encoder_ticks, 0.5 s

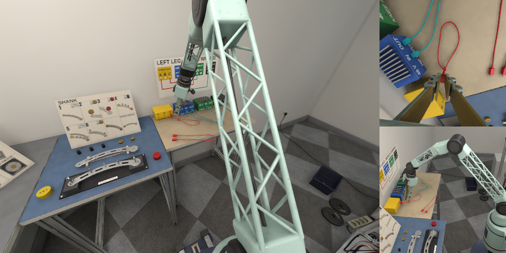R joints 12 39 90 19 42 -80, 922 -124 86, 22 17 -96, -81 58 -8, 13. Torso joints 19. Base. Camera 59 173 614, 73 -34 -59, -42 -91 0
2190,2493,3072,2259,2527,1133,13,19,0,0,2048

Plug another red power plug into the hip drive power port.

2198,2487,3097,2183,2459,1556,0,19,0,0,2048
